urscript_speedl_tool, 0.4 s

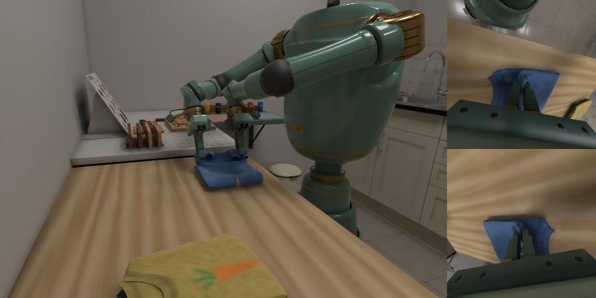R -71 284 886, 15 91 -39, -30 42 86, 6. L 63 285 927, 10 91 -41, 29 -42 -86, 8. Base. Camera 347, 0 29 96, 100 -2 0

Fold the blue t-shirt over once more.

speedl(in_tool([-0.001, 0.031, 0.048, 0.02, 0.01, 0.02]), a=5) # right
rq_move(241) # right
speedl(in_tool([0.002, -0.033, 0.048, 0.00, 0.00, 0.00]), a=5) # left
rq_move(240) # left
set_base([0.000, 0.000, 0.000])
